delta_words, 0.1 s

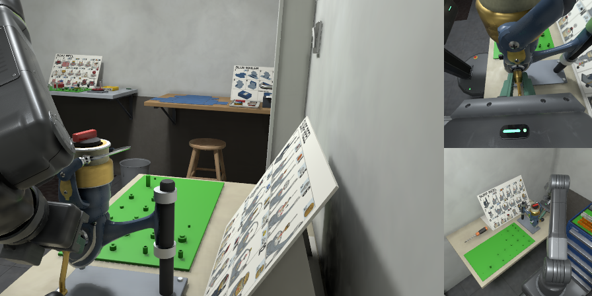R -207 274 481, 10 67 73, 99 0 -14, 18. Base. Camera 373, 1 25 97, 100 -5 0

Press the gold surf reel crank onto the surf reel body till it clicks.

R up 1 away 5 tipaway 0 close 8 B500500500
